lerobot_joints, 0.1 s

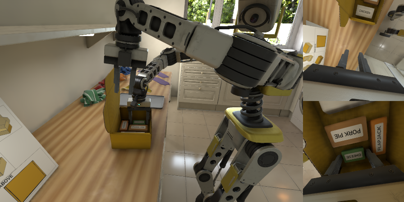R joints 80 18 -101 76 -96 75 -30, 491 -66 21, 0 -1 -100, 100 0 0, 73. L joints 105 42 -85 81 95 -102 -51, 519 242 306, 11 0 -99, -99 1 -11, 30. Torso joints 450. Base. Camera 448 740 487, -2 -92 -40, -100 1 2
{"right_j1.pos": 79.8, "right_j2.pos": 17.6, "right_j3.pos": -100.8, "right_j4.pos": 75.5, "right_j5.pos": -96.4, "right_j6.pos": 74.5, "right_j7.pos": -30.4, "right_grip.pos": 67, "left_j1.pos": 105.1, "left_j2.pos": 42.3, "left_j3.pos": -84.6, "left_j4.pos": 81.4, "left_j5.pos": 94.9, "left_j6.pos": -101.8, "left_j7.pos": -50.9, "left_grip.pos": 27, "t1.pos": 450.3, "forward.pos": 0.0, "left.pos": 0.0, "turn_left.pos": 0.0}

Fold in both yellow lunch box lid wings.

{"right_j1.pos": 81.2, "right_j2.pos": 18.3, "right_j3.pos": -100.2, "right_j4.pos": 77.2, "right_j5.pos": -95.7, "right_j6.pos": 75.9, "right_j7.pos": -29.7, "right_grip.pos": 67, "left_j1.pos": 105.1, "left_j2.pos": 42.3, "left_j3.pos": -84.6, "left_j4.pos": 81.4, "left_j5.pos": 94.9, "left_j6.pos": -101.8, "left_j7.pos": -50.9, "left_grip.pos": 27, "t1.pos": 450.4, "forward.pos": 0.0, "left.pos": 0.0, "turn_left.pos": 0.0}
